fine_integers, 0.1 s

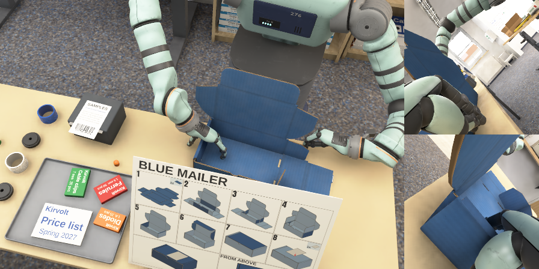R 575 -93 794, 6 0 -100, -2 100 0, 81, tips 13 -11 103, 18 89 104, 3 90 105. L 470 174 808, 1 -57 -82, -1 82 -57, 0, tips 11 -42 102, 18 -38 104, 3 -39 103. Base. Camera 1100 69 1717, -52 -17 -84, -34 94 2
57490,-9258,79419,-240,30830,-26,8060,1274,-1082,10314,1772,8933,10414,345,8974,10516,46952,17379,80829,-136,29887,-9437,0,1145,-4154,10163,1765,-3756,10371,336,-3883,10341,0,0,0

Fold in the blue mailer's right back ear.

57542,-9341,78431,-223,30909,-578,8060,1270,-1171,10277,1753,8997,10414,235,8937,10664,47025,17398,80674,-149,29894,-9455,0,1852,-7021,8127,1470,-1692,8999,431,-2958,9763,-3,2,-1
